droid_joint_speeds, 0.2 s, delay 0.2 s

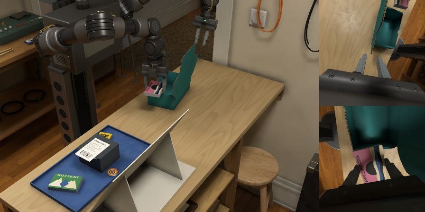R joints 117 5 -112 96 -69 24 71, 509 -52 978, 0 -1 -100, 95 32 0, 69. L joints 132 38 -127 92 -61 46 -109, 549 275 1087, -3 -35 -93, -98 -19 10, 30. Torso joints 676. Base. Camera 1380 -1245 1879, -48 67 -56, 82 57 -1

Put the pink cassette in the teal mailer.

[-0.04, -0.47, 0.13, -0.39, -0.08, 0.05, 0.28, 0.39, 0.00, 0.01, 0.00, 0.01, 0.00, 0.00, 0.00, 0.73, 0.001, 0.000, 0.000, 0.00]
